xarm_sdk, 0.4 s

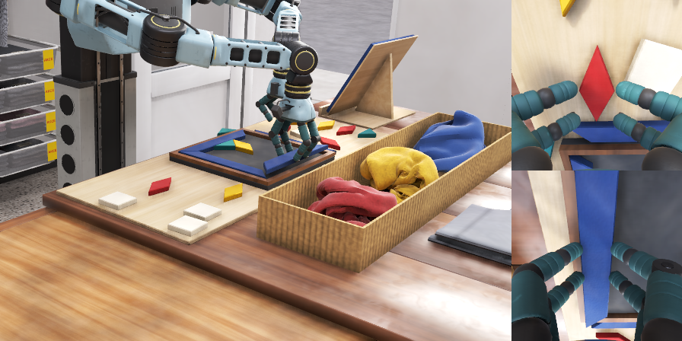R 545 14 57, 0 0 -100, -100 -1 0, 28, tips 19 -22 131, 19 22 131, -19 22 131, -19 -22 131. L 346 252 32, 0 0 -100, 100 -2 0, 32, tips 19 24 109, 19 -24 109, -19 -24 109, -19 25 109. Base. Camera 1428 -1368 594, -55 77 -34, 80 60 5
right.set_servo_cartesian([544.9, 13.9, 57.2, 180.0, 0.1, -89.6])
right.set_gripper_position(210)
right.move_thumb(18.6, -21.7, 130.7)
right.move_index(18.6, 22.1, 130.9)
right.move_middle(-18.6, 21.6, 130.9)
right.move_ring(-18.6, -22.3, 130.7)
left.set_servo_cartesian([345.7, 251.5, 31.7, -179.8, 0.2, 88.6])
left.set_gripper_position(245)
left.move_thumb(18.5, 24.1, 109.3)
left.move_index(18.6, -24.4, 109.2)
left.move_middle(-18.6, -24.2, 109.3)
left.move_ring(-18.6, 24.6, 109.2)
base.move(0.0, 0.0, 0.0)

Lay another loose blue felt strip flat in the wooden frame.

right.set_servo_cartesian([543.0, 12.9, 55.2, 183.5, -0.3, -88.8])
right.set_gripper_position(99)
right.move_thumb(18.6, -11.6, 127.5)
right.move_index(18.6, 5.6, 125.5)
right.move_middle(-18.6, 5.2, 125.5)
right.move_ring(-18.6, -6.5, 125.4)
left.set_servo_cartesian([346.0, 251.7, 23.9, -180.1, 0.1, 88.6])
left.set_gripper_position(246)
left.move_thumb(18.5, 23.9, 109.2)
left.move_index(18.6, -23.6, 109.0)
left.move_middle(-18.6, -23.6, 109.2)
left.move_ring(-18.6, 24.7, 109.1)
base.move(0.1, 0.1, 0.0)
